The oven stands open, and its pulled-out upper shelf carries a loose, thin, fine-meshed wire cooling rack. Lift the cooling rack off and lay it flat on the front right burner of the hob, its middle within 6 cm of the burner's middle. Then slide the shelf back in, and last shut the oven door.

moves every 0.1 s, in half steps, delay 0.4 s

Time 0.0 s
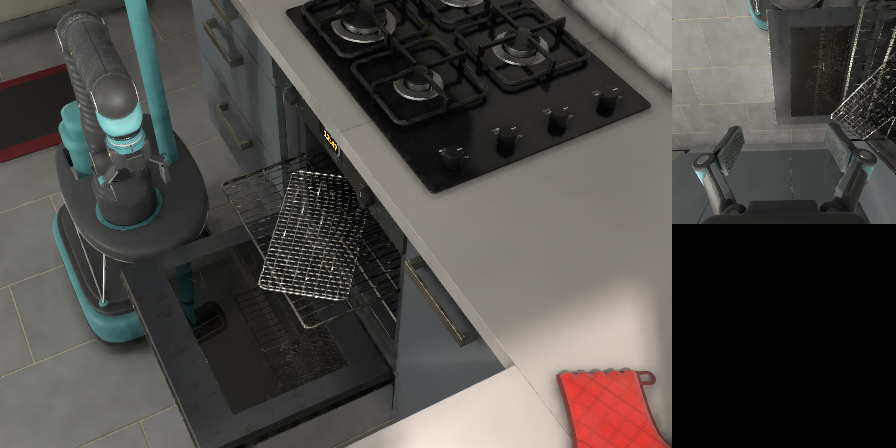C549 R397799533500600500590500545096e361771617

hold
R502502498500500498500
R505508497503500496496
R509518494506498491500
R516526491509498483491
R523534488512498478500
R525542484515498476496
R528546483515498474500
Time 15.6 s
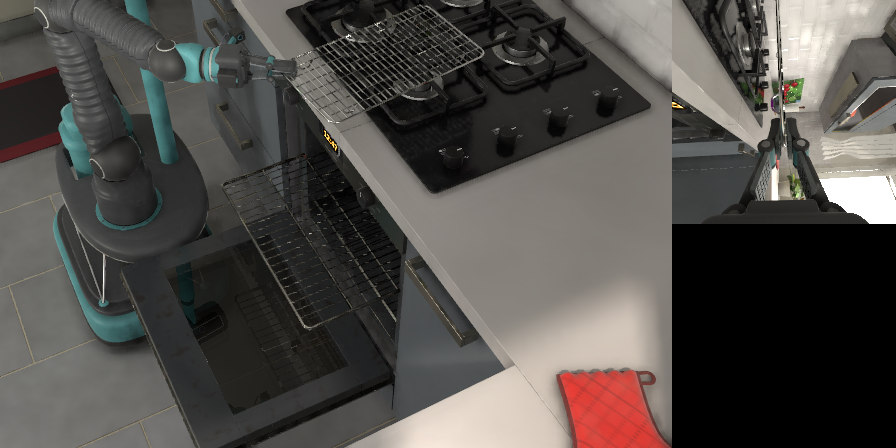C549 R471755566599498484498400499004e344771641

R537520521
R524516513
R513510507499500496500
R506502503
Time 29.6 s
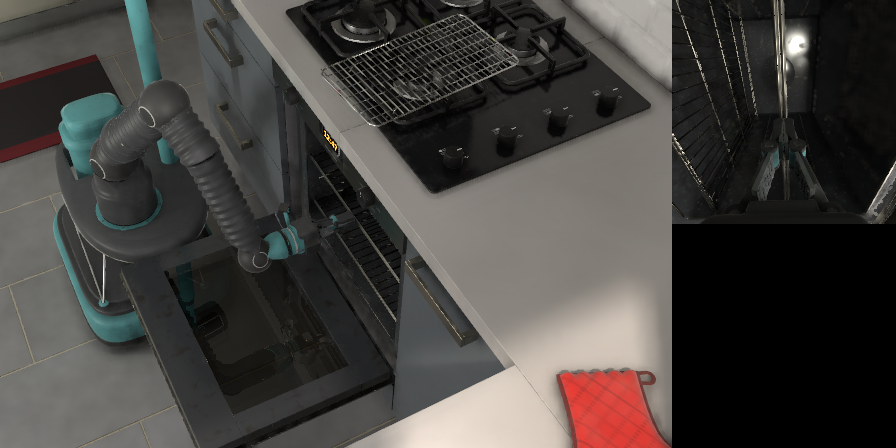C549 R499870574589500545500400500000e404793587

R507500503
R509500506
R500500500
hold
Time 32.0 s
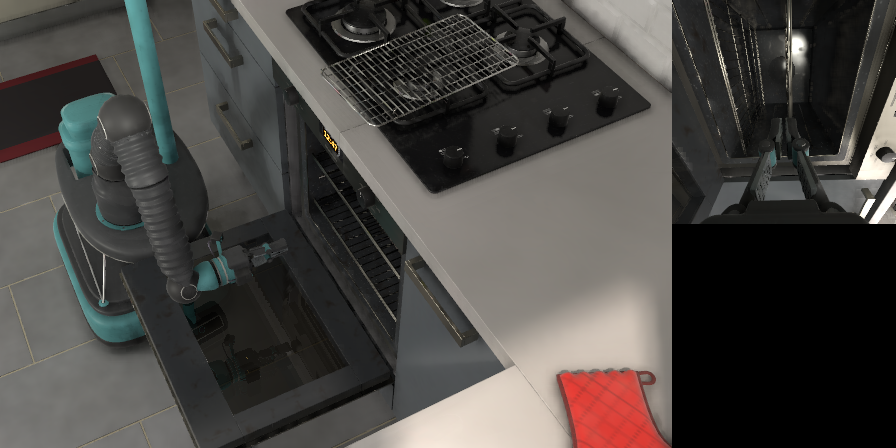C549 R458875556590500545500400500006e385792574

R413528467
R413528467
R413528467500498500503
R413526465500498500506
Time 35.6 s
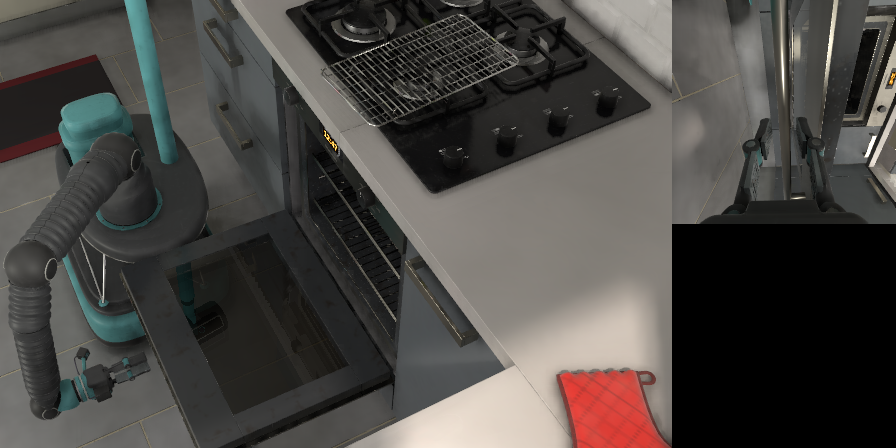C549 R373947526590500545500400500031e329856532

R537500517
R536498517
R535500519
R532500516
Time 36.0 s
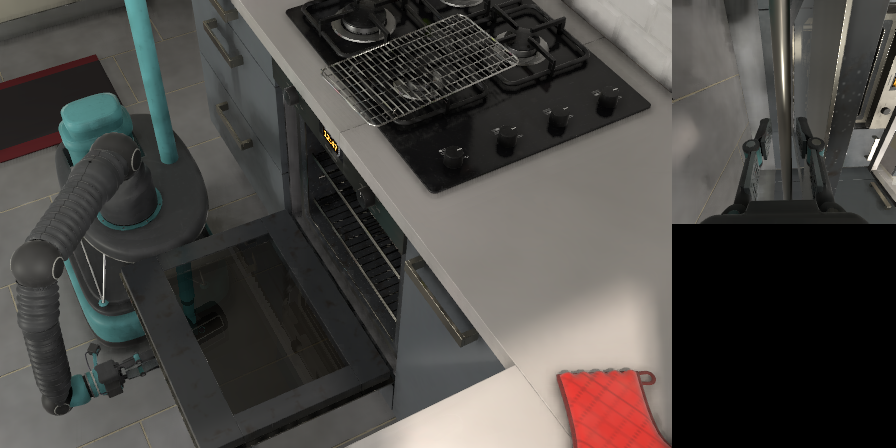C549 R378947529590500545500400500031e333855531

R528500513
R519500510
R513500507
hold
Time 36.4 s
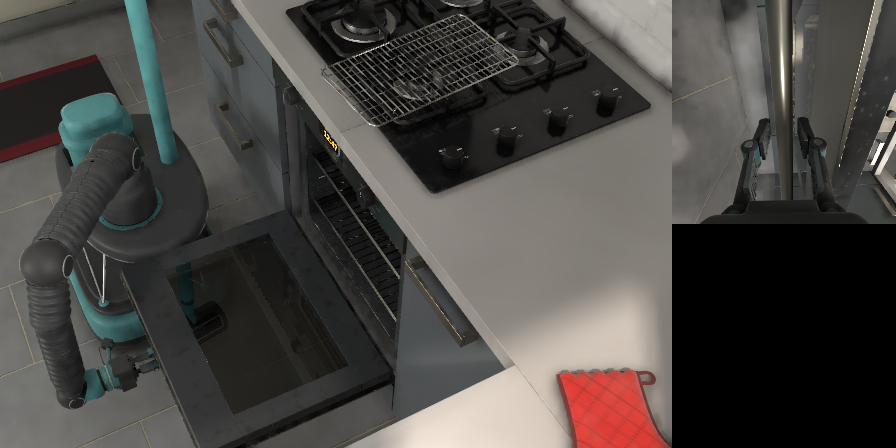C549 R387947533590500545500400500034e338853530

hold
hold
R500500500500500500483
hold
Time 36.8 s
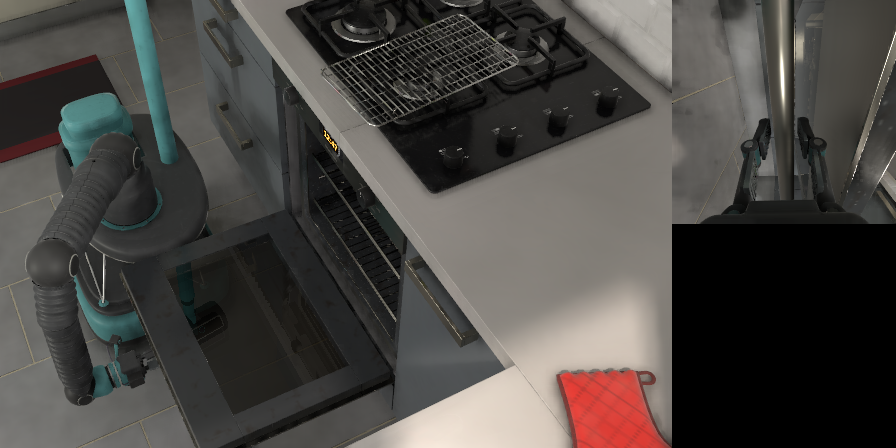C549 R391947535590500545500400500034e341853530

hold
hold
hold
hold
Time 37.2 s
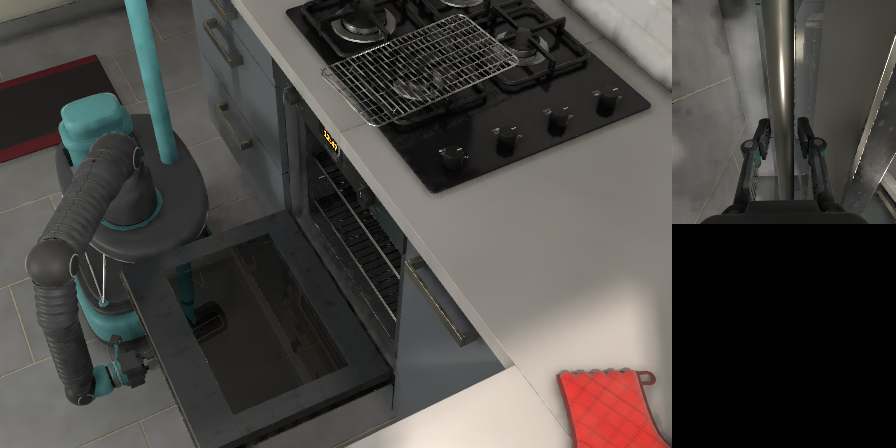C549 R391947535590500545500400500034e342853530

hold
R500500500500500500495
hold
hold
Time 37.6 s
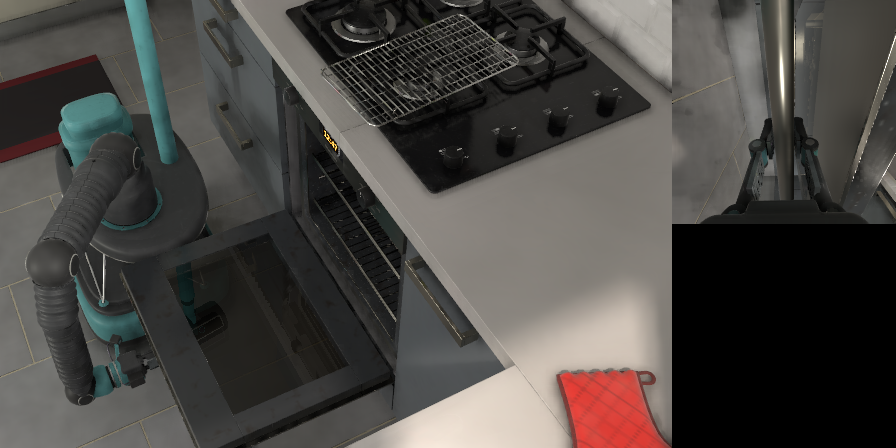C549 R391947535590500545500400500020e342853530

R500496500
R498490500500500502500
R498480500
R496468499497500504500
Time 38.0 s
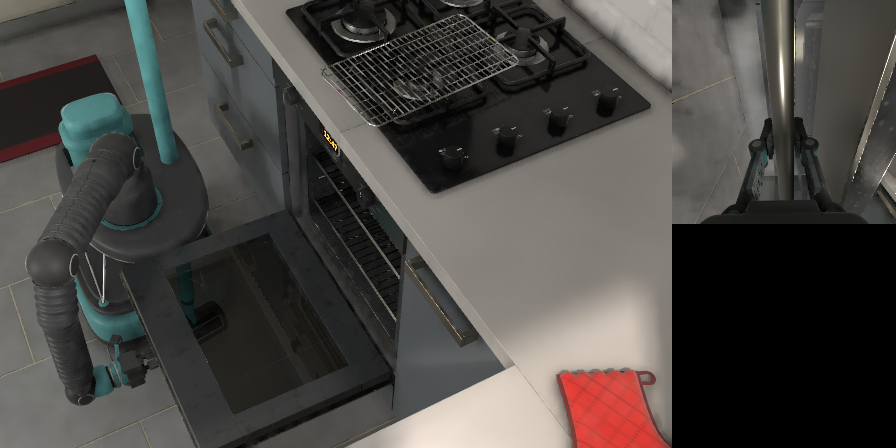C549 R391947535590500545500400500020e342853530

R496460499497500504500
R498456500497500506500
R498444500497500506500
R498438502497498506500
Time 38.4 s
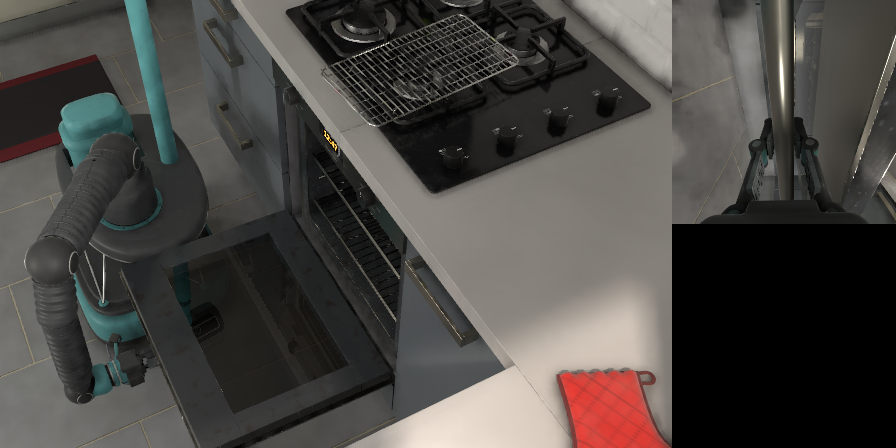C549 R391946535590501544501400500020e342851530

R500440502497498506500
R502442502497500506500
R504442503497500506500
R504440503497500506500
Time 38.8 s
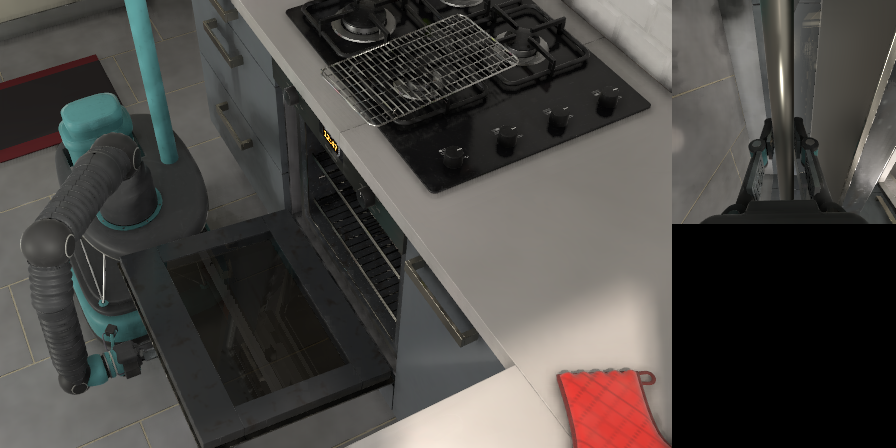C549 R390935535589507544506400503020e342840533

R505440505497500506500
R507440505497498507500
R507442505497498507500
R509444506497500506500
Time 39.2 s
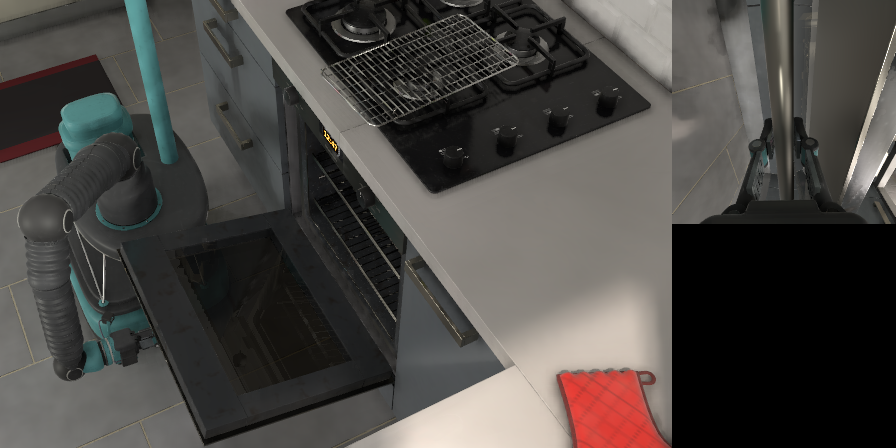C549 R391926535589512544510401505020e343827539

R509444506497500506500
R511442506497500506500
R513442507497500506500
R513442507497500506500
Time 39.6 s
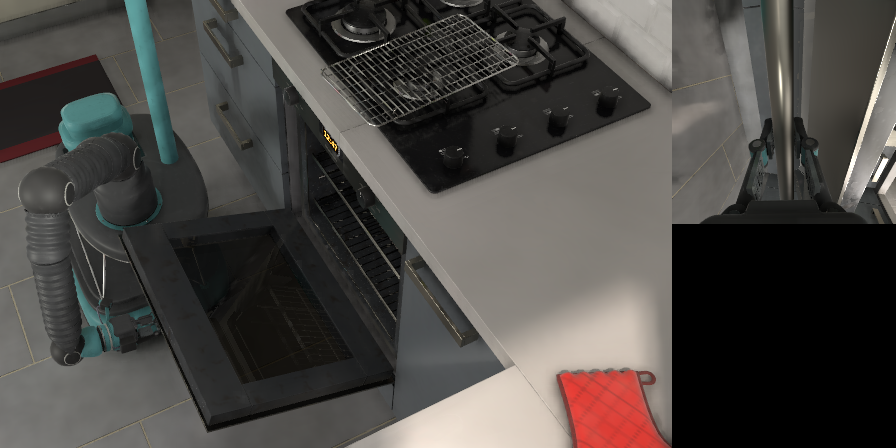C549 R392914536588518544516402508020e345815546

R515442509497500507500
R517448509497500507507
R517444509497500506505
R517442509497500506500
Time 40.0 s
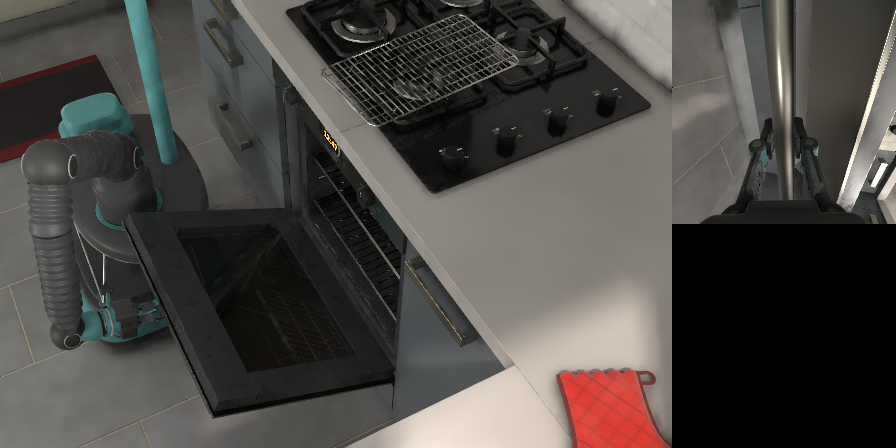C549 R395902537587524543521403511020e348804554

R519442510497500506500
R519446510497500506500
R519450510497500506500
R517456509497500504500
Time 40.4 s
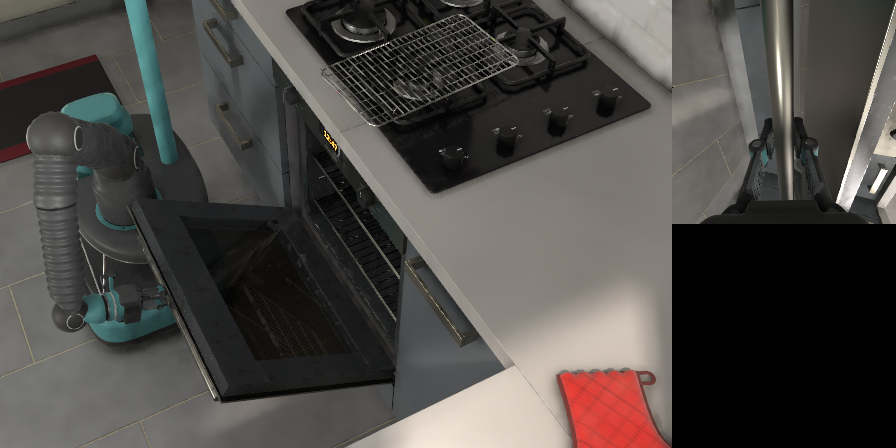C549 R399892539585530542527405513020e351794564

R513464507500500502500
R509472506500500502500
R504482503
hold
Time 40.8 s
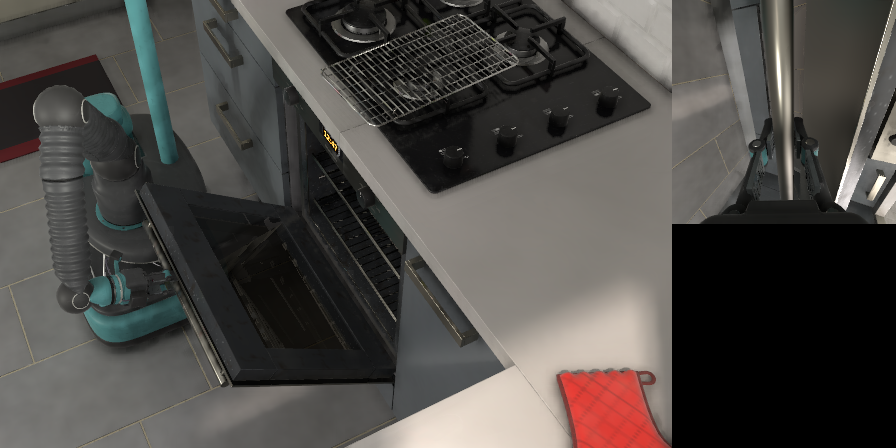C549 R403882541584536541532407516020e354786575

hold
R502486502500500500500
R506480503500500502500
R511470506499500504500
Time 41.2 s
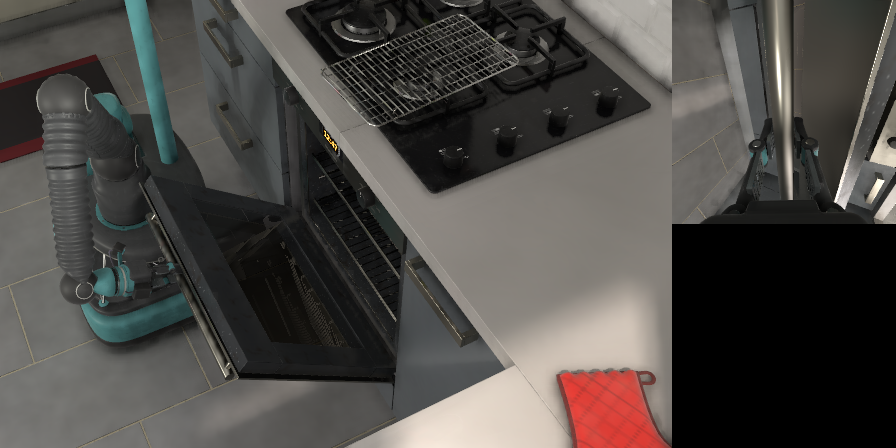C549 R405879542583537541533407517020e356783580

R515464509497500504500
R522456510497500506500
R526452513497500506500
R528452515497500506500
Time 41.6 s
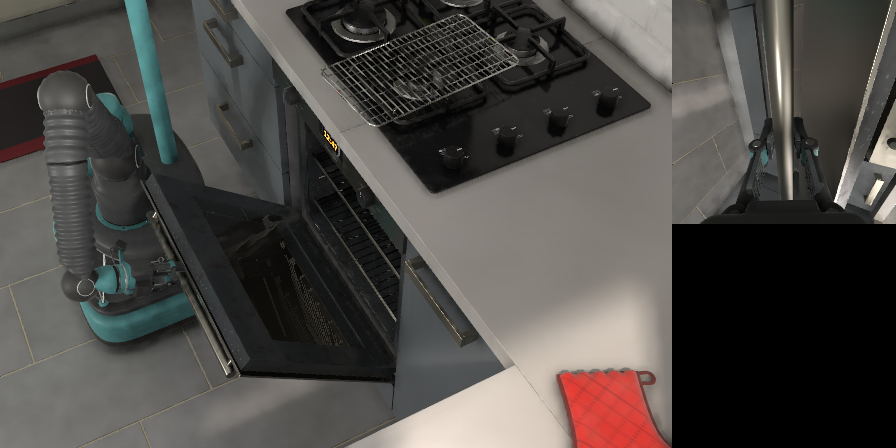C549 R406877542583538541534407517020e356782582

R530454516497500506500
R532454516497500506500
R534454516497500506500
R534454516497500506500
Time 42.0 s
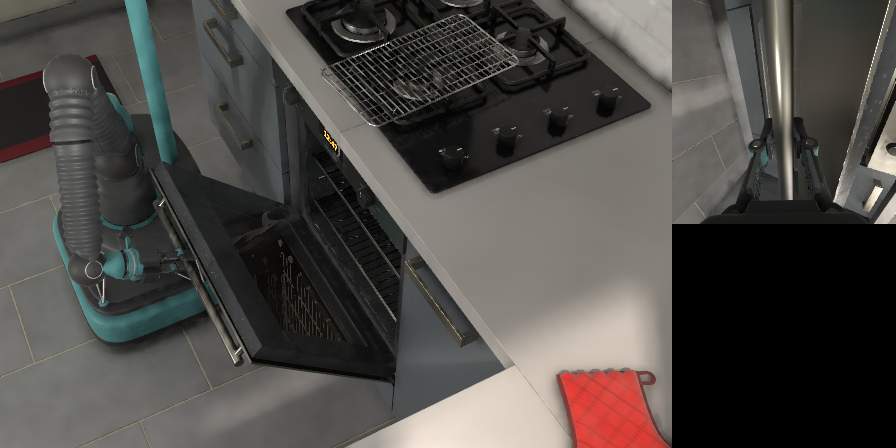C549 R411869545581543540539410519020e358778590

R536456517497500506500
R536458517497500506500
R537458517497500506500
R539458520497500506500
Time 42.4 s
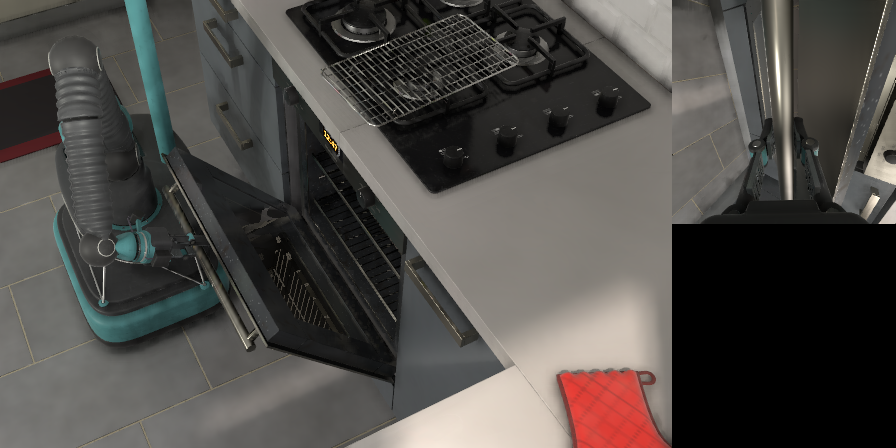C549 R418861548578548539543412521021e360774600

R541460520497500506500
R541462520497500506500
R541464520497500506500
R541466520497500506500
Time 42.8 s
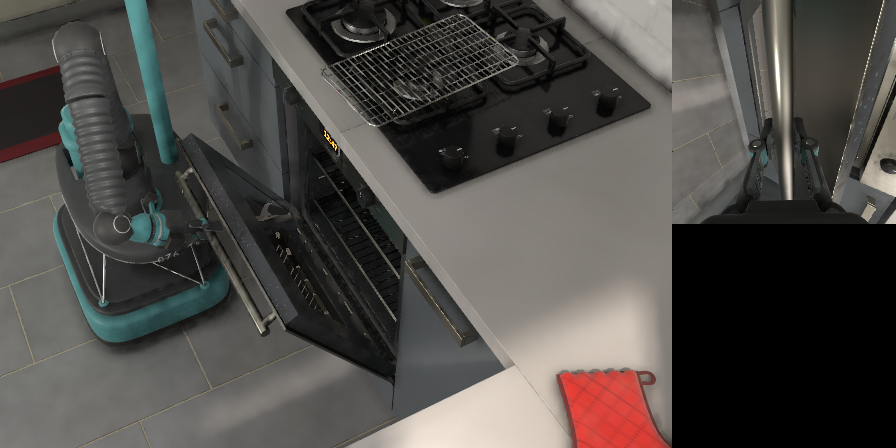C549 R425853552576553538548415524020e360772609

R541468520497500506500
R543468522497500506500
R545470523497500506500
R545470523497500507500
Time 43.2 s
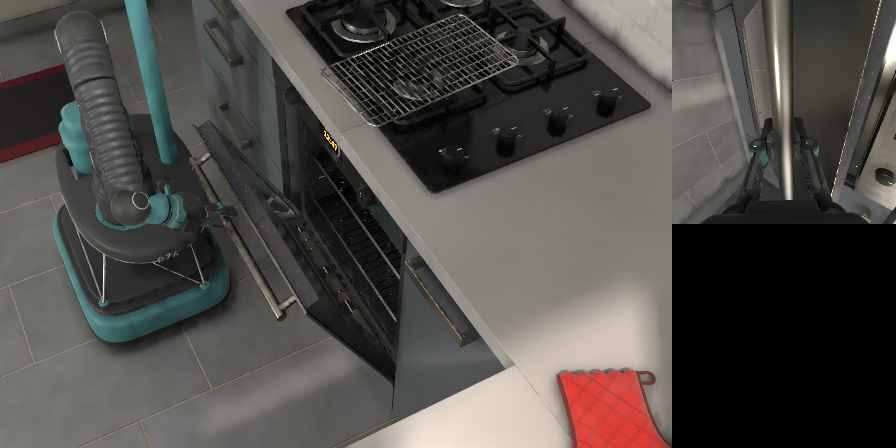C549 R434846556573558536552419526020e360771616

R545472523497500507500
R545474523497500506500
R545474523497500506500
R546476525497500506500
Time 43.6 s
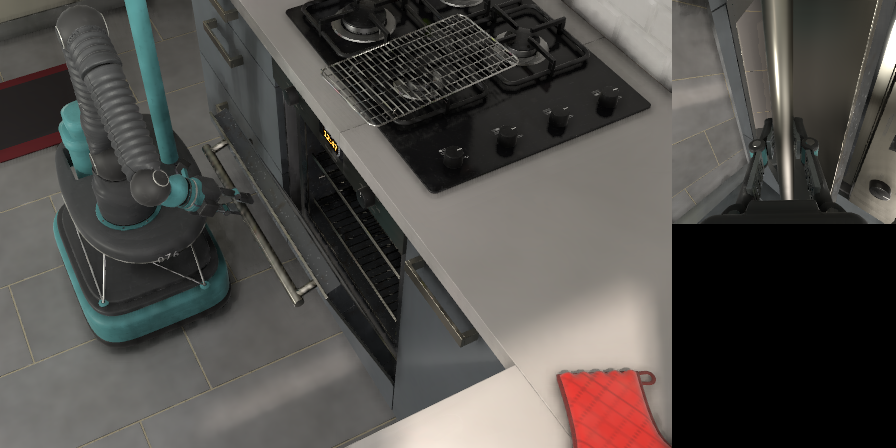C549 R441841560570562535556422528020e360770620

R546478525497500506500
R543480522497500504500
R539482520497500504500
R535486519499500504500
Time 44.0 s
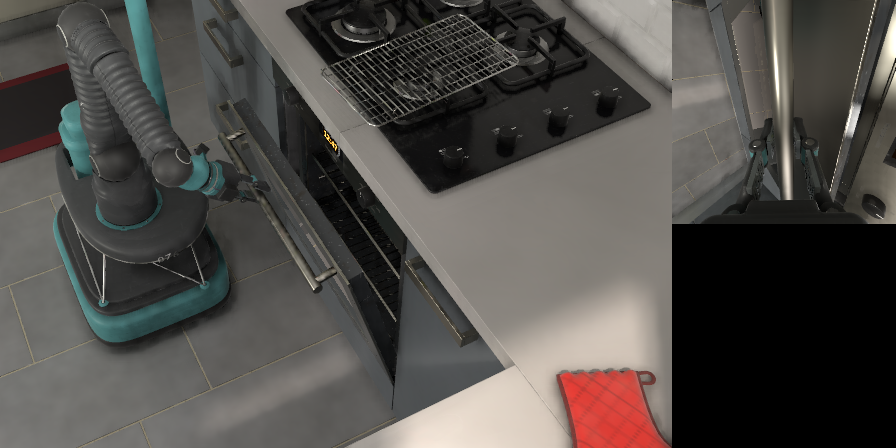C549 R452836565566568533561427530020e361770623

R530488516500500502500
R524490513500500502500
R519492510
R513494508500500500500
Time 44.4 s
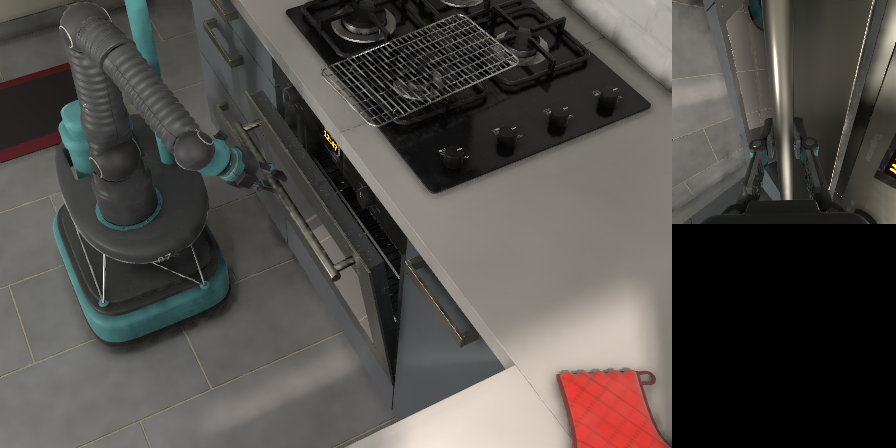C549 R460833570563572531564430532020e362770623

R509496506500500500500
hold
hold
hold
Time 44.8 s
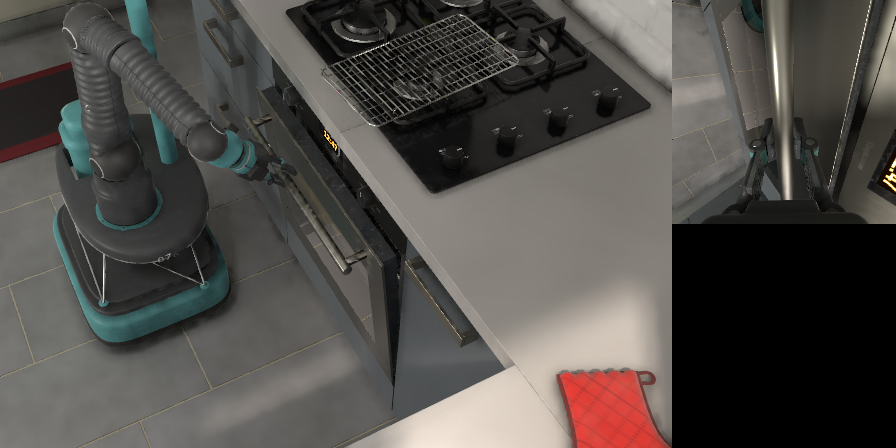C549 R465831572561573530566432533020e363770622

R498498500
R502498502
R505496505
R507496505
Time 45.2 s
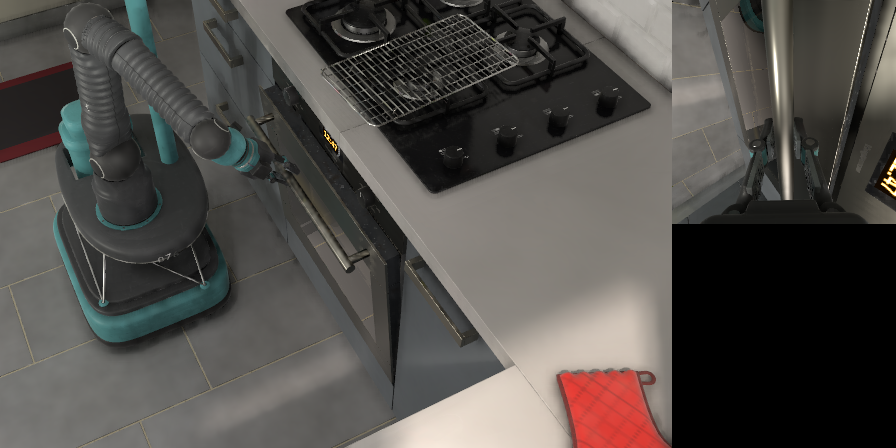C549 R466831573561574530566432533020e364770622

R507496505
R506496503
R506496503
R506496503
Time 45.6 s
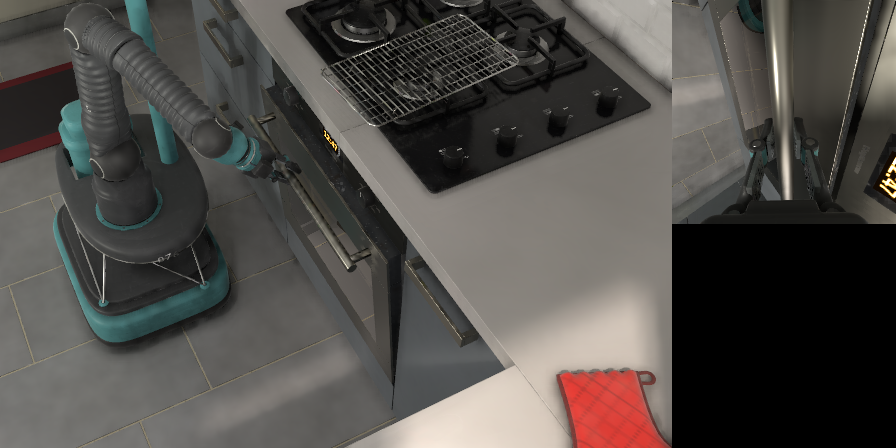C549 R467831573561574530566432533020e364770622

R507496503
R506496503
R506498503
R504498503
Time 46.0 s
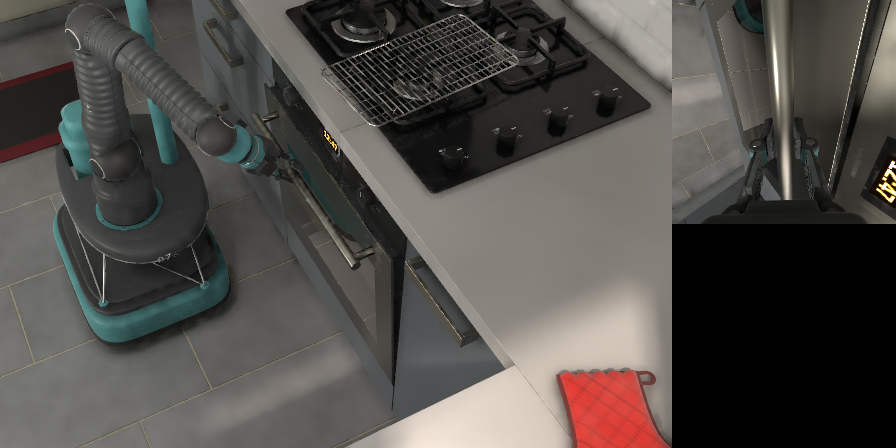C549 R469830574561574530566432533021e365770622

R502498502
R500498500
R500498500
R500498500
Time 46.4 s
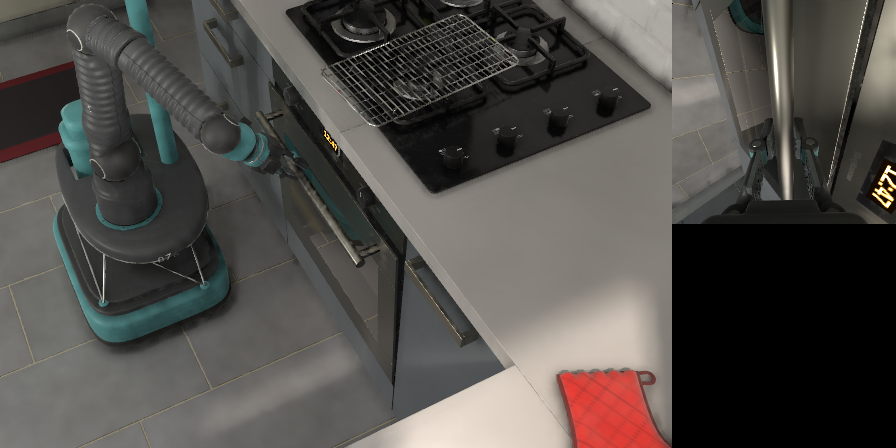C549 R472830575561574530566432533021e365771622

R500498500
R502498502
R502498502
R502498500
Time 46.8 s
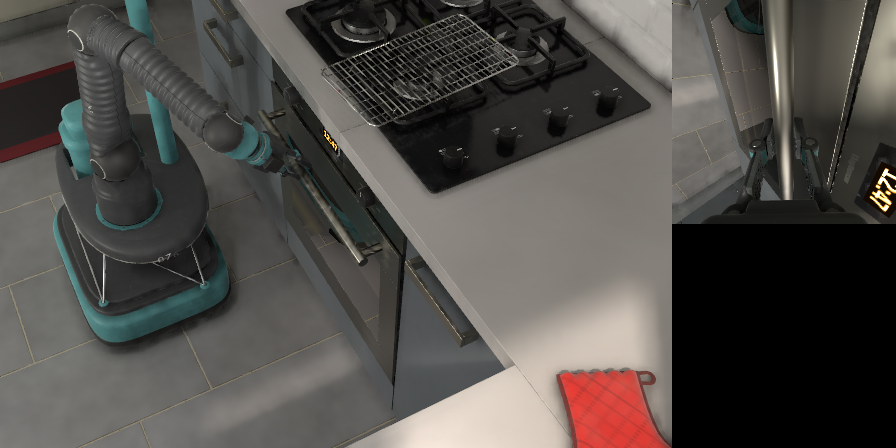C549 R473830576561574530566432533021e366771621

R504498501
R504498503
R506498503
R506498503
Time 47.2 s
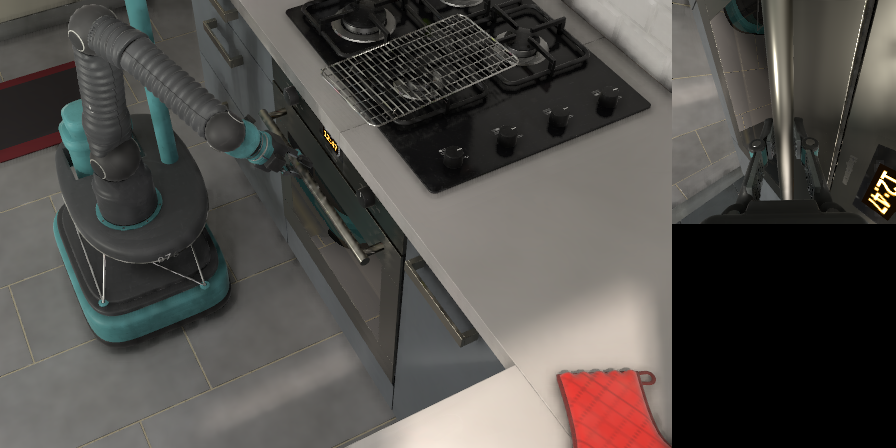C549 R473830576561574530566432533021e366771621

R507498503
R511496506
R498492500500500500500
hold
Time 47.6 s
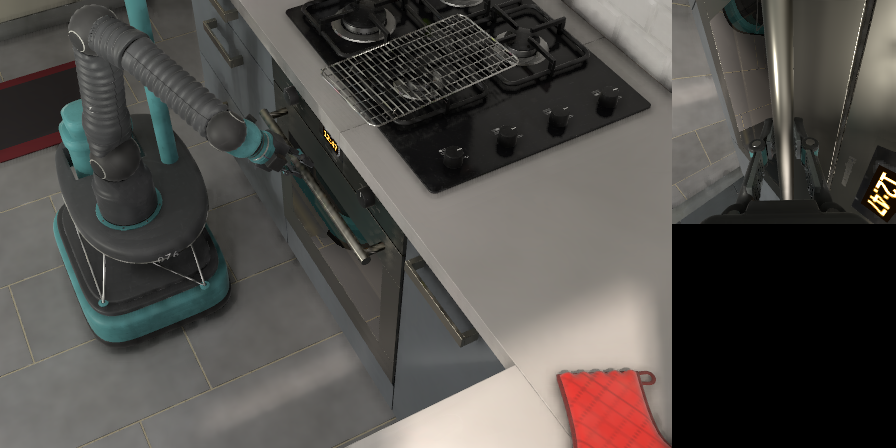C549 R474830577561574530566432533021e367771621

hold
hold
hold
hold
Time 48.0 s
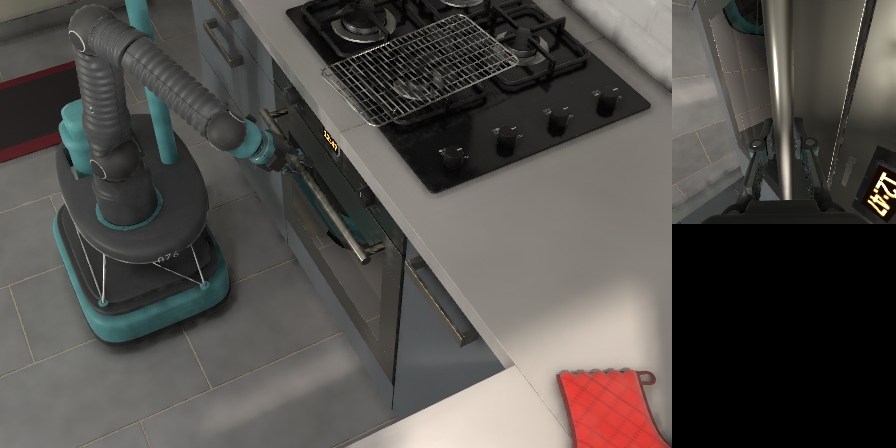C549 R474830577560574530566432533021e366771621

R496490499
hold
hold
hold
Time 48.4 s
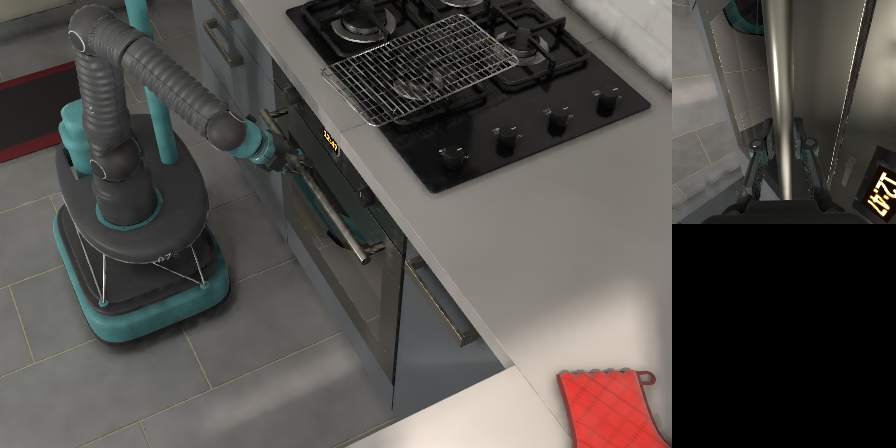C549 R474830577560574530566433533021e367771621

R496490499500500500516
R500498502
hold
hold
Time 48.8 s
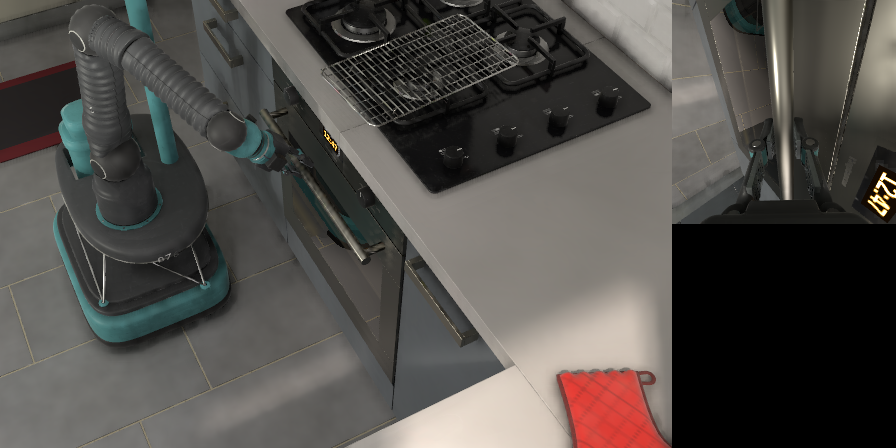C549 R474830577560574530566433533021e367771621

R500500498
hold
hold
hold
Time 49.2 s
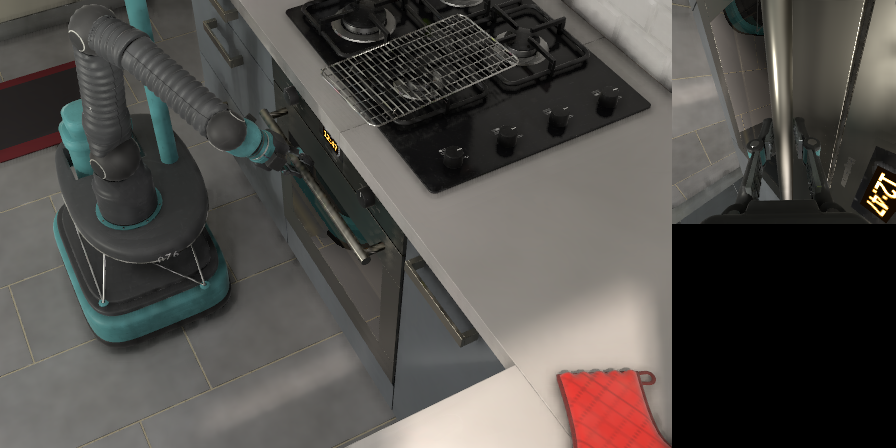C549 R474829577560574530566433533030e367771621

R496496497
R493490495
R485480491
R476472489
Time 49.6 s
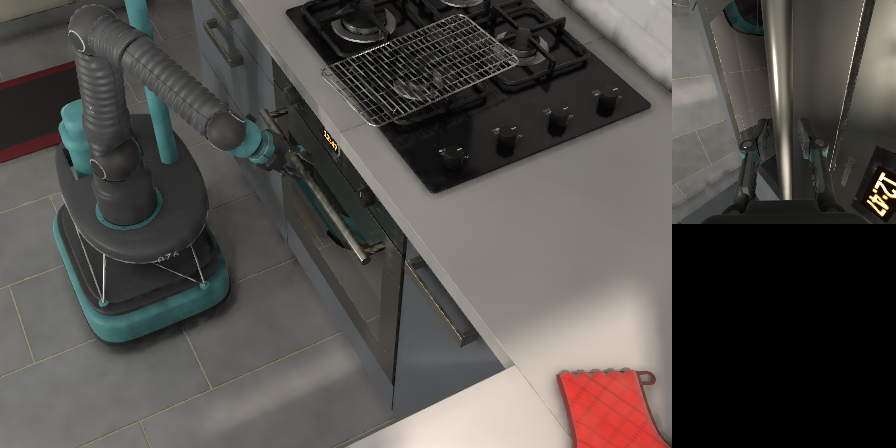C549 R474829577560574530566433533037e367771621

R466462486
R463458483500500500506
R459460478
R455466477500500500518
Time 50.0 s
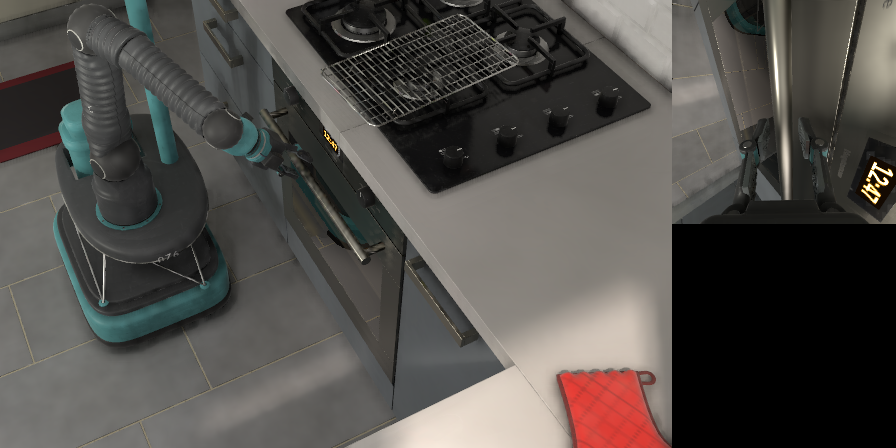C549 R472826575560574530566433533037e366771622

R451472477
R449476476500500500530
R448482474
R446484474500500500514
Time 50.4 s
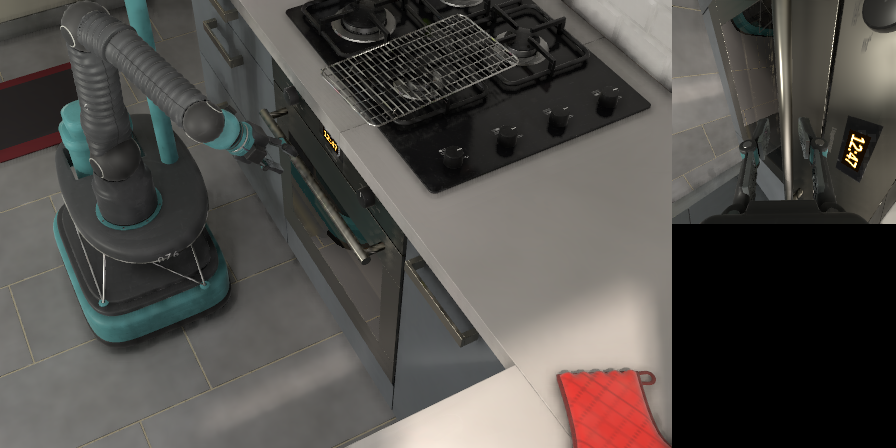C549 R463818571561574530566432533037e362770624

R444484473
R446484476500500502516
R453486477
R463488481500500500506
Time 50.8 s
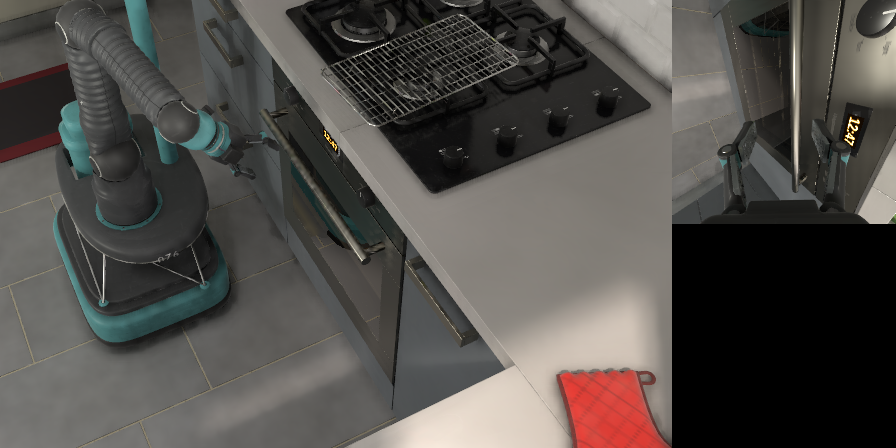C549 R454814567561573530566432533069e359770625

R474492487
R485494493
R493498497
hold
